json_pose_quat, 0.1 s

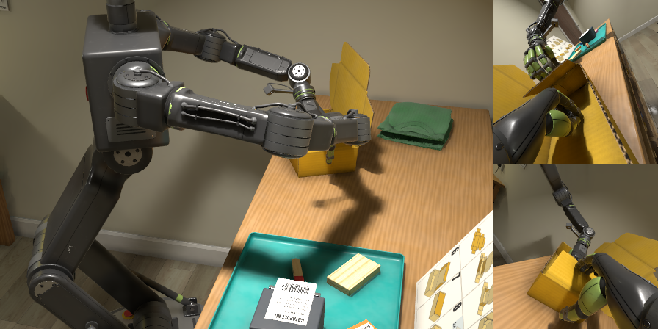R 504 -17 937, 0 43 -90, -2 90 43, 86, tips 15 -3 124, 21 99 125, 4 97 125, -12 97 122, -28 98 106. L 502 113 855, 2 -28 -96, -6 96 -28, 0, tips 15 -51 121, 23 -53 126, 4 -50 124, -13 -51 122, -27 -53 110. Base. Camera 67 -1422 1732, 14 85 -50, 98 -17 -2
{"right": {"position": [0.504, -0.017, 0.937], "rotation": [0.000, 0.010, -0.975, -0.222], "gripper": 0.086, "thumb": [0.015, -0.003, 0.124], "index": [0.021, 0.099, 0.125], "middle": [0.004, 0.097, 0.125], "ring": [-0.012, 0.097, 0.122], "little": [-0.028, 0.098, 0.106]}, "left": {"position": [0.502, 0.113, 0.855], "rotation": [0.007, -0.029, 0.989, -0.142], "gripper": 0.000, "thumb": [0.015, -0.051, 0.121], "index": [0.023, -0.053, 0.126], "middle": [0.004, -0.050, 0.124], "ring": [-0.013, -0.051, 0.122], "little": [-0.027, -0.053, 0.110]}, "base": [0.000, 0.000, 0.000]}

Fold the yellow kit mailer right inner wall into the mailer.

{"right": {"position": [0.505, -0.016, 0.930], "rotation": [0.002, 0.005, -0.986, -0.166], "gripper": 0.085, "index": [0.021, 0.098, 0.125]}, "left": {"position": [0.501, 0.114, 0.849], "rotation": [0.005, -0.029, 0.990, -0.139], "thumb": [0.018, -0.073, 0.109], "index": [0.019, -0.035, 0.117], "middle": [0.005, -0.044, 0.121]}}
